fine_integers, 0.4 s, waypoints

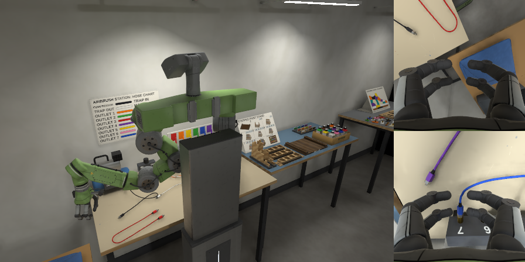R 510 -518 66, 1 0 -100, 0 100 0, 25, tips 19 -21 131, 18 21 131, -18 21 131, -18 -21 131. L 181 499 202, 0 0 -100, -88 48 0, 25, tips 19 21 130, 18 -20 131, -18 -20 130, -18 21 131. Base. Camera -833 448 982, 81 -43 -39, -48 -88 -3
50993,-51793,6642,48,31365,-56,2544,1856,-2067,13078,1842,2078,13056,-1842,2070,13078,-1842,-2072,13071,18092,49881,20179,15998,-27012,-57,2532,1878,2100,13031,1842,-2032,13055,-1842,-2019,13048,-1842,2100,13054,0,0,0

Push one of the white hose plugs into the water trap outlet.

37420,-51673,10871,4481,31112,-20,2517,1854,-2098,13048,1842,2053,13045,-1842,2099,13095,-1842,-2008,13072,18024,49897,20177,15997,-27010,-50,2561,1885,2166,13040,1842,-2022,13063,-1842,-2009,13055,-1842,2109,13047,-12,-1,0
